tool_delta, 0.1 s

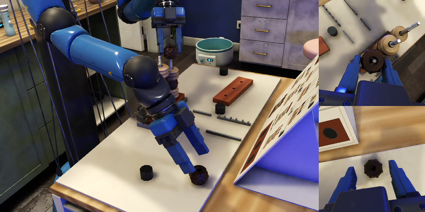R 45 488 599, 47 84 -28, -51 0 -86, 62. L 6 369 964, 1 83 -56, -98 -10 -16, 42. Base. Camera 559, -4 50 86, 100 7 0

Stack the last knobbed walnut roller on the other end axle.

R500500500 L498499504500500500490
